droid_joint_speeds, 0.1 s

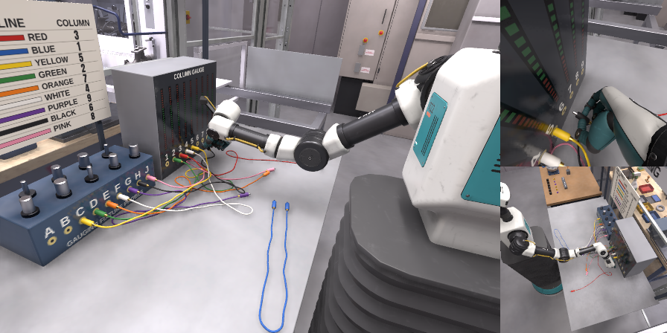R joints 43 8 54 -20 -71 105, 662 -387 36, 52 17 -84, -7 -97 -24, 1, tips 19 34 106, 18 57 108, 6 45 63, -10 44 56, -22 42 50. Torso joints 370. Base. Camera 244 512 515, 22 -85 -48, -95 -30 8

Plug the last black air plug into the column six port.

[0.12, 0.08, -0.27, 0.25, 0.34, -0.44, 1.00, 0.000, 0.000, 0.000, -0.005, 0.014, 0.008, 0.000, 0.000, 0.000, 0.000, 0.000, 0.000, 0.000, 0.000, 0.000, 0.000, 0.000, 0.000, 0.00]
